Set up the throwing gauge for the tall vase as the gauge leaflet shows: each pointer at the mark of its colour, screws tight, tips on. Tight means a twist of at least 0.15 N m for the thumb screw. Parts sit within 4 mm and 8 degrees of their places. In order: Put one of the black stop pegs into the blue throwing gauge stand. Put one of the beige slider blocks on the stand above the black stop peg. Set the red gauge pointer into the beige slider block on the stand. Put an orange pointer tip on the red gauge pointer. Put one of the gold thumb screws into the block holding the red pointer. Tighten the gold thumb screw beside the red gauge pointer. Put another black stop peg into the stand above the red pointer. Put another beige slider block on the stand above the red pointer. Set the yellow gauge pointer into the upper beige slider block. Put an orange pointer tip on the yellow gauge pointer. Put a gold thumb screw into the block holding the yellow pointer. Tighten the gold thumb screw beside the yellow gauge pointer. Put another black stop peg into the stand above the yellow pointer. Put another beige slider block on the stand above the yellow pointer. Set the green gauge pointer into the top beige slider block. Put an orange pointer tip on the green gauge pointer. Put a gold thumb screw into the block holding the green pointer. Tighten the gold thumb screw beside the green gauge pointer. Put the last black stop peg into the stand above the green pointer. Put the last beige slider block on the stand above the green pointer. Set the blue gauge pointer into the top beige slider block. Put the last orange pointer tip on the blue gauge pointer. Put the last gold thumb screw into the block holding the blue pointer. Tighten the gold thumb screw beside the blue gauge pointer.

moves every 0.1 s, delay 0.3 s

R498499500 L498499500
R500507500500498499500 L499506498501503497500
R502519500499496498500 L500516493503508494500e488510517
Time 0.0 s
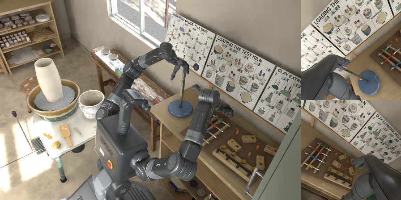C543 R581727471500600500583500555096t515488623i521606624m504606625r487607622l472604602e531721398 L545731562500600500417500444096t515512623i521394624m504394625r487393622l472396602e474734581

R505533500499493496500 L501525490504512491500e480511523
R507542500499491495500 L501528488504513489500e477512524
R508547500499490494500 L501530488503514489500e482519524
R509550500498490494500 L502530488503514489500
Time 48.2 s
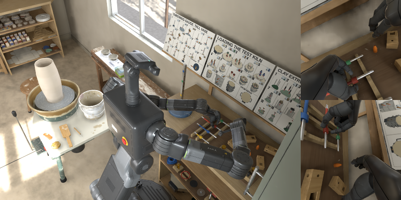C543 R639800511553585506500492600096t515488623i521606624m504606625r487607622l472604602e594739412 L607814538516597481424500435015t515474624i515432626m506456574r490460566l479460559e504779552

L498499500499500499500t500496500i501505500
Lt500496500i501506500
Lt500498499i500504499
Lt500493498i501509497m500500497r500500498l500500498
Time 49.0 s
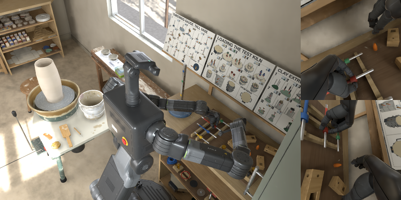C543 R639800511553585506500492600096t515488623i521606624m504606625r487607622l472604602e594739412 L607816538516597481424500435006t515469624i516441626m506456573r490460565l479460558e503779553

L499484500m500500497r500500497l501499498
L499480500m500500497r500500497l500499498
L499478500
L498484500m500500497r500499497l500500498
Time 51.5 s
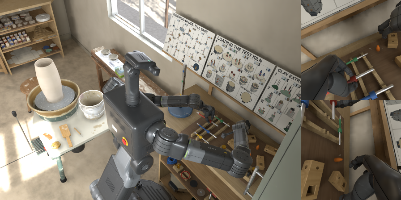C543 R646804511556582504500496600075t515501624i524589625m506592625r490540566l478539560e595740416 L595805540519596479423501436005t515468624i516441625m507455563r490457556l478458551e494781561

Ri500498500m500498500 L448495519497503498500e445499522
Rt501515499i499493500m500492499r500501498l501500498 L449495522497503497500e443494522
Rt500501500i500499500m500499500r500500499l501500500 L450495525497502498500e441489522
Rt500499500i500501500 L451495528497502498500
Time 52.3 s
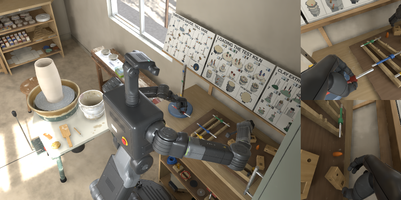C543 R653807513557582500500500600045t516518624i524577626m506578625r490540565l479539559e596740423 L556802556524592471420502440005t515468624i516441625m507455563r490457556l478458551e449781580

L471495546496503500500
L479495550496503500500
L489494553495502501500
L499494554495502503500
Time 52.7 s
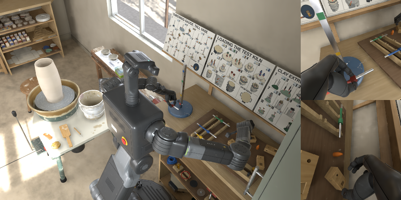C543 R653807513557582500500500600050t515515624i524579625m506579625r490540566l479539560e596740423 L537799573525590464418500443005t515468624i516441625m507455563r490457556l478458551e427767587

L510495552495503504500
L519497549496503504500
L527497545496502504500
L531497541497502504500
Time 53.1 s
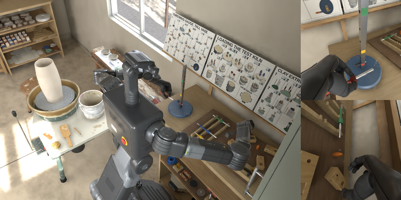C543 R653807513557582500500500600050t515515624i524579625m506579625r490540566l479539560e596740423 L532797594522588458416495446005t515468624i516441625m507455563r490457556l478458551e423756592

L531498533498502504500
L526498525499501503500
L518498515500500503500
R499499499
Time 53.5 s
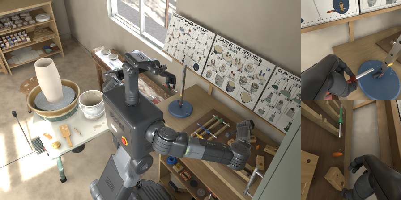C543 R653807513557582500500500600050t515515624i524579625m506579625r490540566l479539560e596740423 L542797613515586451414487450005t515468624i516441625m507455563r490457556l478458551e442760595

L501499500
hold
hold
R500508499
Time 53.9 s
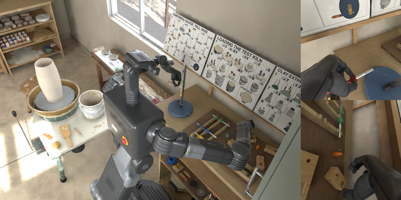C543 R653807513557582500500500600050t515515624i524579625m506579625r490540566l479539560e596740423 L550796621511586450414483452005t515468624i516441625m507455563r490457556l478458551e456760596

R500517499
R500520499500501501500
R500516499
R499514499500500501500
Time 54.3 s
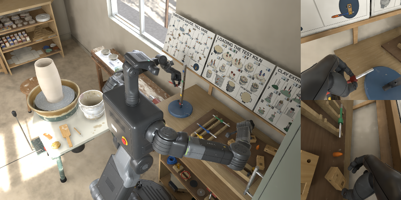C543 R653808513557582500500500600050t515515624i524579625m506579625r490540566l479539560e596741423 L550796621511586450414483451005t515468624i516441625m507455563r490457556l478458551e455760596

R499513499500500501500t500503500i500497500m500497500
R499508499t500506500i500495500m500495500
R499503499i500495500m500495500
Rt500504500i500495500m500495500
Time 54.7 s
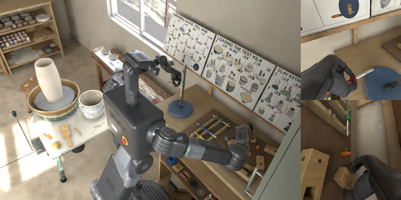C543 R653816513556583499501500600050t515515624i524579625m506579625r490540566l479539560e595744425 L550797621511586450414483451005t515468624i516441625m507455563r490457556l478458551e455760596

Rt500504500i500495500m500495500
R499499499500500499500i500495500m500495500
Rt500504500i500495500m500495500
R499499499t500501500i500499500m500499500
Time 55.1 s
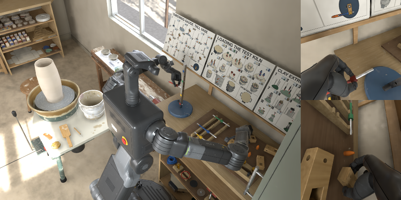C543 R653819513556583499501500600038t515520624i524574625m506574625r490540566l479539560e595745426 L550797621511586450414483451005t515468624i516441625m507455563r490457556l478458551e455760596

R499499499500500499500t500509498i499496499m500496498r500500499l500500498
Rt501518496i499493498m500493497r500500497l500500497
Rt502522494i499490497m500490496
R500495499r500500497l501500497
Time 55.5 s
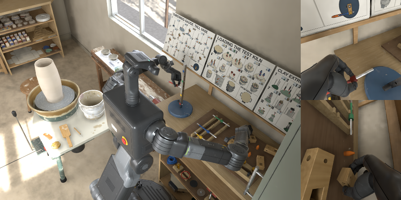C543 R653819513556583499501500600034t515521625i524570626m506570626r490540566l479539560e595746426 L550797621511586450414483451005t515468624i516441625m507455563r490457556l478458551e455760596

R500491499t502522494i499489497m499489496r500500497
R499487500l501500498
R499484500r500500497l500500498
R499479499
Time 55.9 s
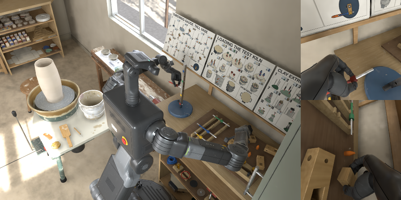C543 R653819513557582499501500600031t515524624i524569625m507569625r490540563l479539557e595746426 L550797621511586450414483451005t515468624i516441625m507455563r490457556l478458551e455760596

R500478498m500490497r499500497l500500498
R499484499
hold
Rr500501499l500501499
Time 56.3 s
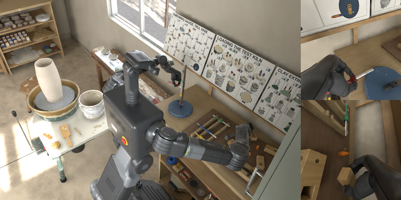C543 R653812513557582499501500600031t515524624i524569625m506569625r491540560l479539554e596743424 L550797621511586450414483451005t515468624i516441625m507455563r490457556l478458551e455760596

hold
hold
R487492499501498499500r500501499l500501499
R474484500501496498500
R464475502501495498500
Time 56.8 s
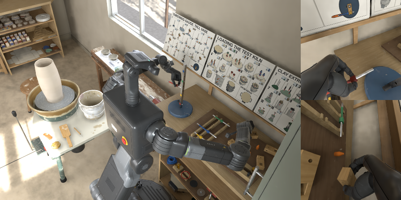C543 R653809513557582499501500600031t515524624i524569625m507569625r490540557l479540552e596741423 L550797621511586450414483451005t515468624i516441625m507455563r490457556l478458551e455760596

R461469505501494498500r500502499l500501499
R461465509501494498500e501487491
R462462513501494499500
R464461516501494500500
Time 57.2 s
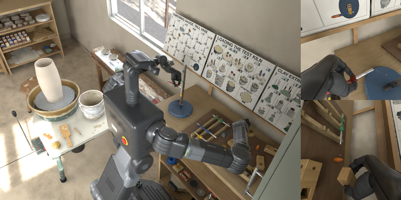C543 R645803514559581503496499600031t515524624i524569625m507569625r490541557l478541551e595740418 L550796620511586450414483451005t515468624i516441625m507455563r490457556l478458551e455760596

R465460518500495500500
R465459520500495500500
R466461520500495499500
R467461521500494500500
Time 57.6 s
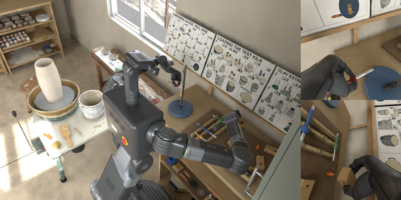C543 R631790518560580508489498599031t515524624i524569625m507569625r490543556l478542550e596735415 L550796621511586450414483451005t515468624i516441625m507455563r490457556l478458551e455760596

R467461522500494500500e504480520
R468461522500495500500
R467462523500495500500
R467463524500495500500
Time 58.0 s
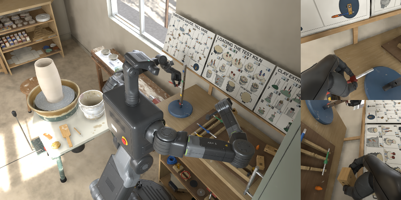C543 R616772528559579514480498598031t515524624i524569625m507569625r490543556l478542550e597730421 L550797621511586450414483451005t515468624i516441625m507455563r490457556l478458551e455760596

R467463524500495500500
R467463525500496501500
R466463525500496501500
R466465525500495500500e493477534
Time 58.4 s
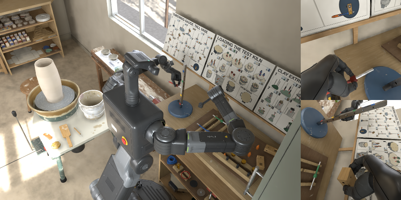C543 R603757539558579518473498596031t515524624i524569625m507569625r490543556l478542550e599722431 L550797621511586450414483451005t515468624i516441625m507455563r490457556l478458551e455760596

R466465526500495500500e491477534
R465466526500496500500e488477536
R465467526500496500500e486479536
R465468526500495500500e484479534
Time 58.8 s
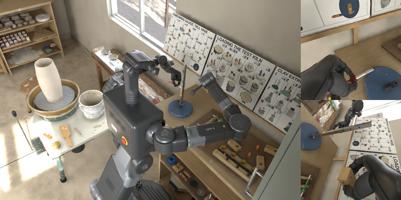C543 R589743550557580521467498594031t515524624i524569625m507569625r490543556l478542550e597713444 L550797621511586450414483451005t515468624i516441625m507455563r490457556l478458551e455760596

R464469527500495500500 Lt501485495
R463470527500496500500
R463472527500496500500
R462475528500495501500
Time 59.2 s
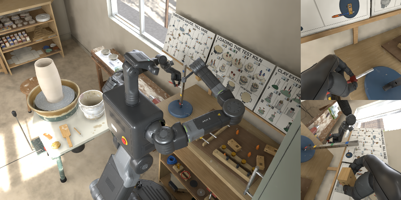C543 R575730562555580524461499592031t515524624i524569625m507569625r490543556l478542550e592704459 L550797621511586450414483451005t515468624i516441625m507455563r490457556l478458551e455760596

R462480527500495501500
R467490523500495500500
R474500518500495500500e481491519
R485509509500496500500e489491508
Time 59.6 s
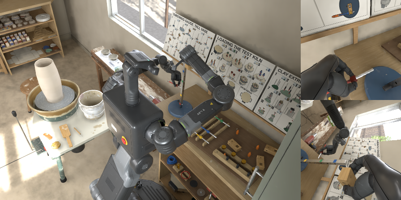C543 R561720573553580526456500590031t515524624i524569625m507569625r490543556l478542550e582697474 L550797621511586450414483451005t515468624i516441625m507455563r490457556l478458551e455760596

R495513502e497496501
R500511498
hold
R500499498
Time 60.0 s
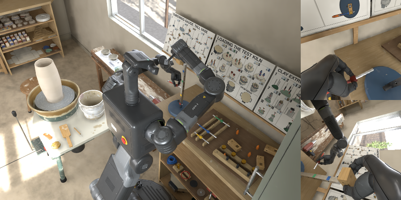C543 R549717583551581529450500587031t515524624i524569625m507569625r490543556l478542550e575693482 L550797621511586450414483451005t515468624i516441625m507455563r490457556l478458551e456760596

hold
hold
hold
hold
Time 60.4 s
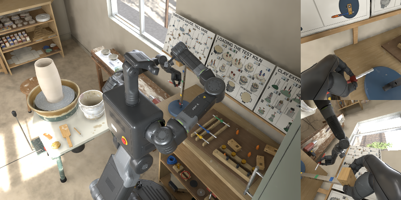C543 R549721583551581530449500586031t515524624i524569625m507569625r490543556l478542550e575694481 L550797621511586450414483451005t515468624i516441625m507455563r490457556l478458551e456760596

R501498496t503522494m499489497
hold
hold
R499499498
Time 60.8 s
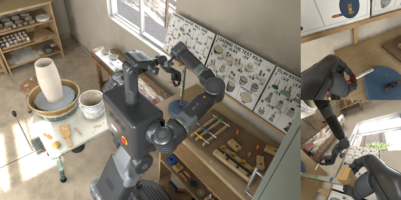C543 R548721583551581530449500586031t515524624i524569625m507569625r490543556l478542550e575694481 L550797621511586450414483451005t515468624i516441625m507455563r490457556l478458551e455760596

hold
hold
R499501498500500499500
R499503499500499499500
R499504499500499499500
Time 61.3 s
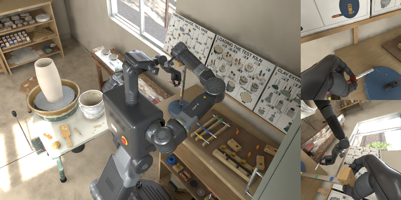C543 R549721583551581530449500586031t516523624i524569625m506569625r490543556l478542550e575694481 L550797621511586450414483451005t515468624i516441625m507455563r490457556l478458551e455760596

R500504499500499499500
R499503499
R500502499
R500501499
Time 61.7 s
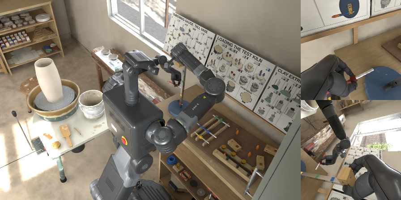C543 R548722583551580530449501586031t516523624i524569625m506569625r490543556l478542550e575694481 L550797621511586450414483451005t515468624i516441625m507455563r490457556l478458551e455760596

R500501498
R500501498t501522494
R500502498
R500504498
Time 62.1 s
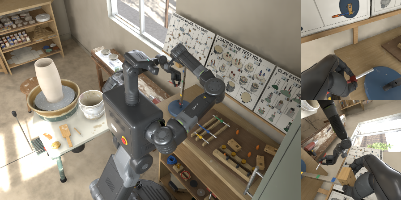C543 R548724583552580530448501586031t516523624i524569625m506569625r490543556l478542550e575695481 L550797621511586450414483451005t515468624i516441625m507455563r490457556l478458551e455760596

R500505498
R500504498
R500501498
hold
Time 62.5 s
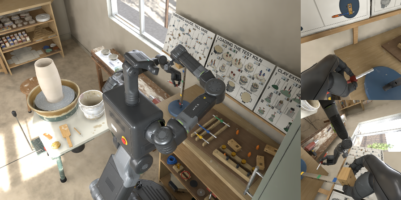C543 R548725583552580530448501586031t516523624i524569625m506569625r490543556l478542550e576696481 L550797621511586450414483451005t515468624i516441625m507455563r490457556l478458551e455760596

hold
R499511498
R499525498
R500538498
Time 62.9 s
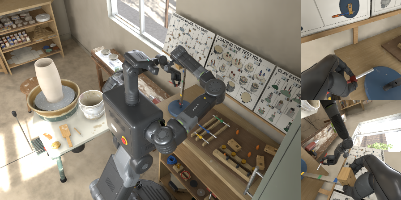C543 R548726583552580530448501586031t516523624i524569625m506569625r490543556l478542550e576696482 L550797621511586450414483451005t515468624i516441625m507455563r490457556l478458551e455760596

R500542498
R500544498e504520503
R499545497
R500545497
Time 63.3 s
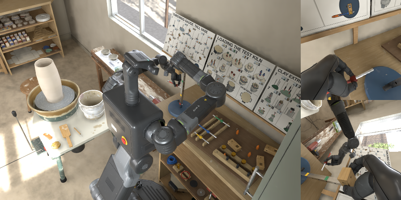C543 R548738583552580530448501586031t516523624i524569625m506569626r490543556l478542550e578701482 L550797621511586450414483451005t515468624i516441625m507455563r490457556l478458551e455760596

R500545498
R500546498
R499545497
R499545497e498525504
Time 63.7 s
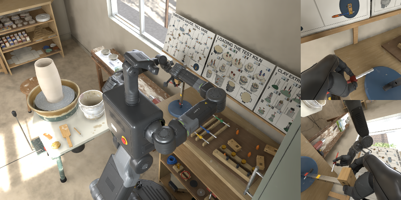C543 R548754583552580530448501586031t515523624i524569625m506569626r490543556l478542550e580710483 L550797621511586450414483451005t515468624i516441625m507455563r490457556l478458551e455760596

R500545498
R500545498
R500545497
R500544497
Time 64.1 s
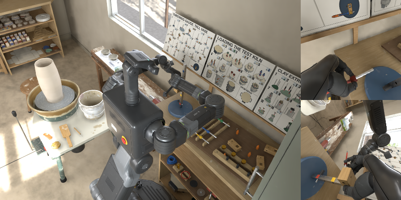C543 R549776583552580530448501586031t515523624i524569625m506569626r490543556l478542550e580722484 L550797621511586450414483451005t515468624i516441625m507455563r490457556l478458551e455760596

R500543498
R500535498
R500526497500500499500e494528498
R500517497
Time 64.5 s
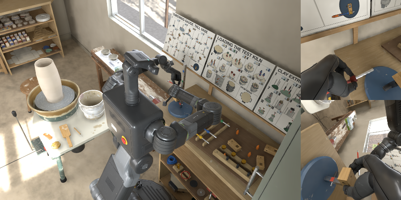C543 R549792583552580530448501585031t515524624i524569625m506569626r490543556l478542550e579734484 L550797621511586450414483451005t515468624i516441625m507455563r490457556l478458551e455760596

R500511498
R500505498
hold
hold
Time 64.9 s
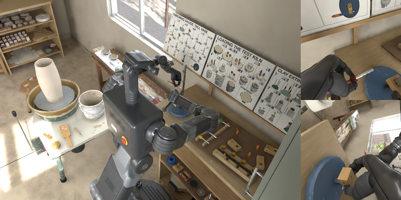C543 R548805583552580531448501585031t515524624i524569625m506569626r490543556l478542550e577745483 L550797621511586450414483451005t515468624i516441625m507455563r490457556l478458551e455760596

Rt501518495i499491498m500491496
Rt501508499i500496500m500496499
Rt500499500i500501500m500500501
Rm500501500
R499497497t500498500i500501500m500501500
R497492496t501498500i500502500m500502499 L499499497
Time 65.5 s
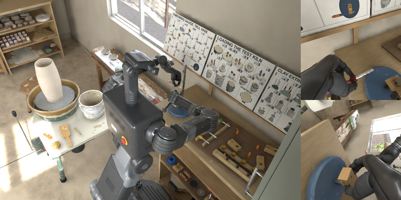C543 R548805583552580531448501585031t515523624i523570625m506570625r490543556l478542550e576746483 L550797621511586450414483451005t515468624i516441625m507455563r490457556l478458551e455760596

R493486494t501496500i500504500m500505500 L493501490504500500500
R490481490t500493500i500508500m500508500r500499502l500499501 L484503482509500500500
R490476482501498503500t500494500i500506500m500506500r500498506l501498505 L473507477513499500500
R495475474501497506500r500498505l501497505 L466510476515499500500
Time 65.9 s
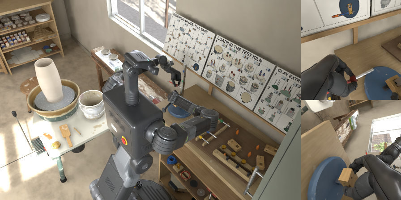C543 R548805582552580530448502585036t514521624i524572626m506572626r490543556l478542550e577745483 L550797620511586450414483451005t515468624i516441625m507455563r490457556l478458551e455760596

R512479466501496509500r500497504l501499505 L467514476514499501500
R530485463500496510500r500498503l500499504 L472515477513499501500
R546492469498497511500r500499503l500500504e528478457 L483512477511499501500e474492496
R553497481496497512500l500500502 L493507478509499501500
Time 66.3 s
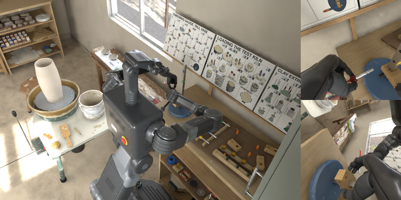C543 R544798578550581532447500585049t515515624i524579626m506579626r490541560l478540554e581742479 L542799615512592463415490449005t515468624i516441625m507455563r490457556l478458551e439760595

R553501498494498512500e510474485 L501503483
R551503511494499511500r500501501e501495499 L505501487
R544504524494499511500e492517513 L505499491500500500500
R537507532493499511500r500501501e483527527
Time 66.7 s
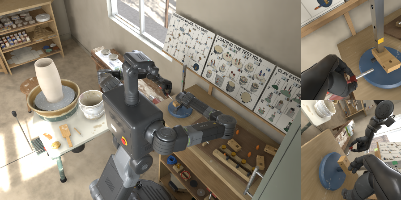C543 R556793565536587533443493582050t515514624i524579626m506579626r490539564l479539559e592734462 L532805606511597480416499446005t515468624i516441625m507455563r490457556l478458551e428757593

R526506534495498509500e477522537
R516504530496498507500
R508502519 L499498499
hold
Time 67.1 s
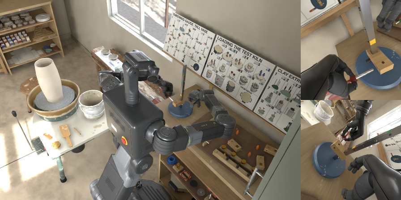C543 R578796572519595524443491582050t515514624i524579626m506579626r490540565l479539559e589737466 L534806602511598483416500446005t515468624i516441625m507455563r490457556l478458551e429759593

hold
hold
hold
hold
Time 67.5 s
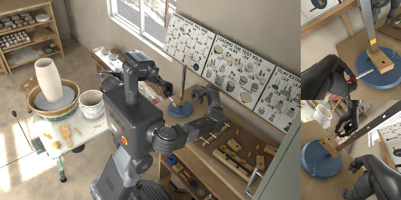C543 R582798581512597521442490581050t515514624i524579625m506579626r490540566l479539559e582741477 L534806602511598482416500446005t515468624i516441625m507455563r490457556l478458551e429759593

hold
R499499500
hold
hold
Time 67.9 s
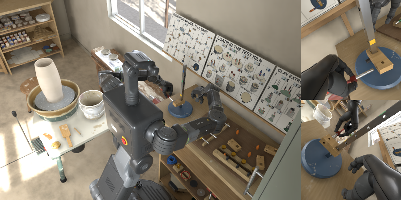C543 R582798581512597521442490581050t515514624i524579626m506579626r490540566l479539559e582741477 L534806602511598482416500446005t515468624i516441625m507455563r490457556l478458551e429759593

hold
L502498496
L503497493500501499500
L503497493
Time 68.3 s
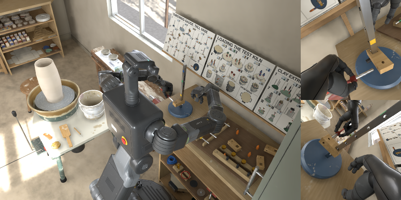C543 R582798581512597521442490581050t515514624i524579626m506579626r490540566l479539559e582741477 L534806602511598482416500446005t515468624i516441625m507455563r490457556l478458551e429759593

L502498495
L501499496t502486495
L501499496
L501499496
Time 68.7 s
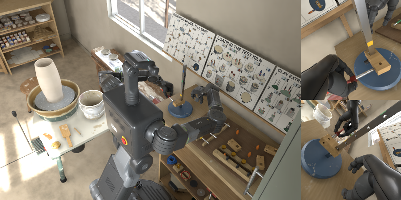C543 R582798581512597521442490581050t515514624i524579626m506579626r490540566l479539559e582741477 L535806600512598482416500447005t515468624i516441625m507455563r490457556l478458551e429760592

L501498496
L502498496
L502498496
hold
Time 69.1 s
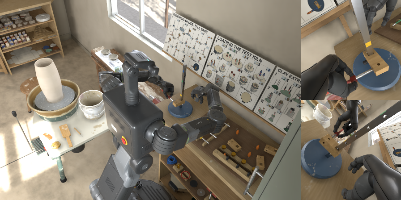C543 R582798581512597521442490581050t515514624i524579625m506579626r490540566l479539559e582741477 L535806599512598482415500447005t515468624i516441625m507455563r490457556l478458551e430760592

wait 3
L500499498
hold
hold
L500498498
hold
hold
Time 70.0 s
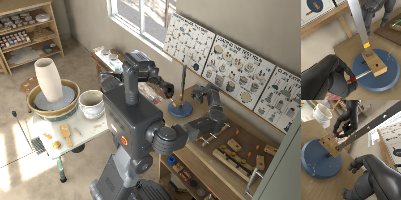C543 R582798581512597521442490581050t515514624i524579625m506579626r490540566l479539559e582741477 L536806598512598482415500447005t515468624i516441625m507455563r490457556l478458551e430761592

hold
L504499493
L508499487
L510498483
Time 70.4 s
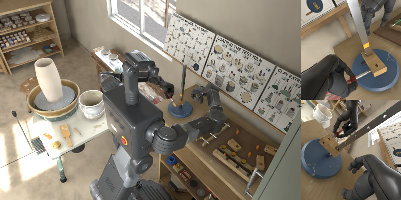C543 R582798581512597521442490581050t515514624i524579625m506579626r490540566l479539559e582741477 L536805598512598482415500447005t515468624i516441625m507455563r490457556l478458551e430761592

L509498483
L509499483
L508499485
L507498488
